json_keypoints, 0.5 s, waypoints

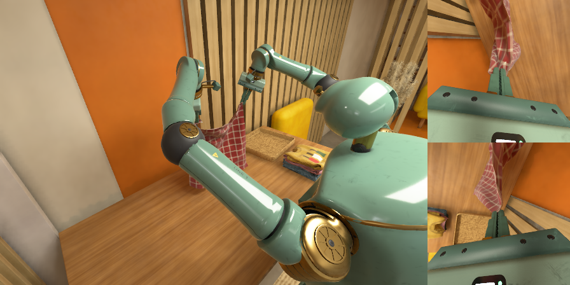R 630 -182 1174, 34 17 -92, 74 56 38, 2. L 631 95 1178, 32 -23 -92, -73 56 -40, 2. Base. Camera 38 505 1477, 67 -55 -50, -66 -74 -6
{"right": {"points": [589.1, -202.3, 1285.3, 622.0, -187.7, 1170.3, 638.0, -175.5, 1178.5]}, "left": {"points": [591.9, 123.7, 1288.1, 622.9, 101.6, 1173.7, 638.8, 89.3, 1182.6]}, "base": [0.0, 0.0, 0.000]}

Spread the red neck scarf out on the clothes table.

{"right": {"points": [605.2, -213.0, 1285.6, 631.6, -188.6, 1170.7, 648.9, -181.7, 1177.8]}, "left": {"points": [611.0, 145.7, 1284.0, 633.0, 104.4, 1173.0, 650.0, 97.5, 1180.8]}}
